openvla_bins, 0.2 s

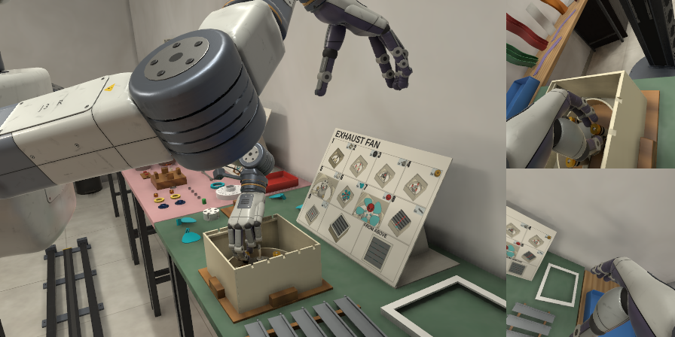R 160 -129 669, 8 95 29, 98 -13 14, 96, tips 15 -12 123, 21 106 124, 4 106 125, -13 107 122, -28 104 102. L -16 195 1021, 15 96 24, 39 -28 88, 21, tips 15 -29 124, 23 -65 125, 6 -65 125, -10 -40 63, -21 -39 58. Base. Camera 1346, -8 -95 -29

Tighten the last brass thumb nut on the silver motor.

128 128 128 128 128 128 255 128 128 128 128 128 128 128 128 128 128 128 128 128 128 128 128 128 128 123 62 95 56 128 128 128 128 128 128 128 128 128 128 128 129 128 128 128 128 128 128
